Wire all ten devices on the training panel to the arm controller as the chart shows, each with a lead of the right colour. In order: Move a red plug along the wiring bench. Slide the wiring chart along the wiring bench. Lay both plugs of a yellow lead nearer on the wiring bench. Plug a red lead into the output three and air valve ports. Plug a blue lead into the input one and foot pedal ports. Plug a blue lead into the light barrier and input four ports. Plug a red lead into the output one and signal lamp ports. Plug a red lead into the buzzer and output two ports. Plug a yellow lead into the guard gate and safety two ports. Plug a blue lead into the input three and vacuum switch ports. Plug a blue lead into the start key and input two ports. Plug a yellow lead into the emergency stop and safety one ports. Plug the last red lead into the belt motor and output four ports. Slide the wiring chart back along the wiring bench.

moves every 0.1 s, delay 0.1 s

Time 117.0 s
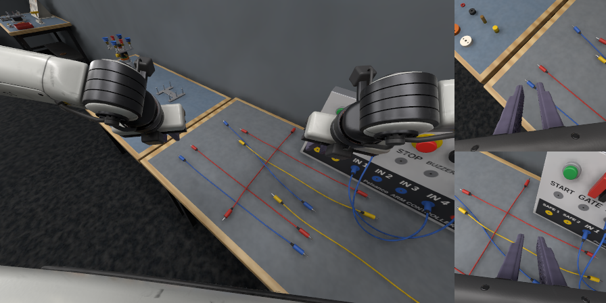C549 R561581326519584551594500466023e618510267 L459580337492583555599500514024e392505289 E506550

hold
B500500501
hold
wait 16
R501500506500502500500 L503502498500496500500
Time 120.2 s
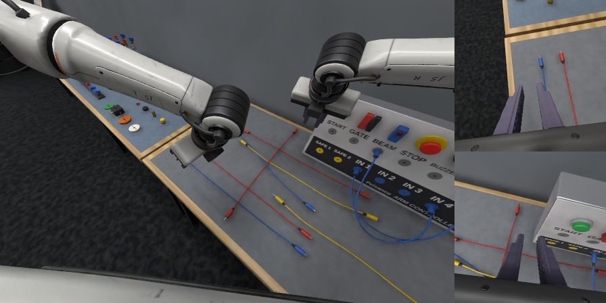C549 R568580356533584543580500440023e604512281 L473590324457584534562500579024e432507306 E506550

R506499526501505500500 L512508488500482500500e525505503
R506499526500505500500 L512508489499482500500e526499500
R506500526500504500500 L512508490500482500500e524498499
R506500526501504500500 L512508489500481500500
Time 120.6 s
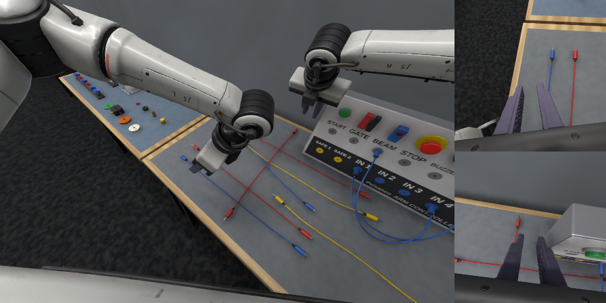C549 R571580366535584541576500435023e599513285 L477593319450583522541501591024e441508307 E506550

R507500526501504500500 L512508489500481500500
R506500526501504500500 L511508489500482499500
R506502526501503500500 L511508489500482499500
R505508523501503499500 L512508489500482500500
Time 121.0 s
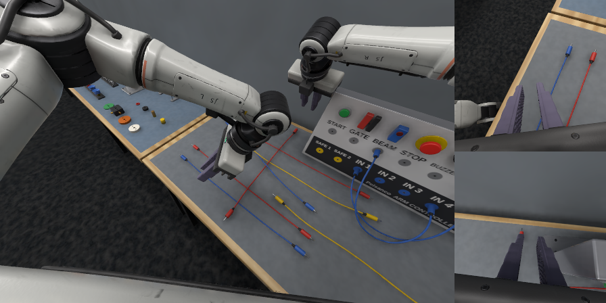C549 R573580378538584539572500430023e592516289 L482596314446584507513500599024e449512307 E506550

R505515520501504499500 L512508489500482500500
R503521514500503500500 L511509489500481500500
R502525508500502500500 L511508490500481500500
R500527503 L512508489500482500500
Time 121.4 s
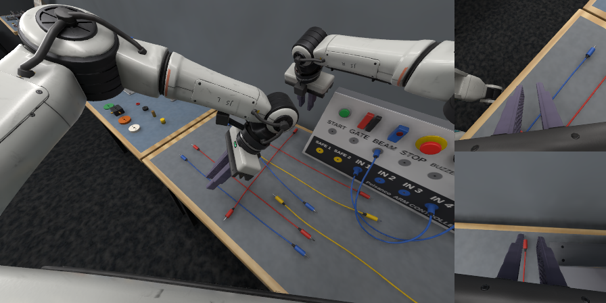C549 R575588385540584537568500427023e583521294 L488600310446583491484500599024e454517308 E506550

R500527501501501500500 L512508489501482499500
R500527500501501500500 L512509489501482499500
R500527500500502500500 L511508489500481500500
R500527500 L511508489500481500500
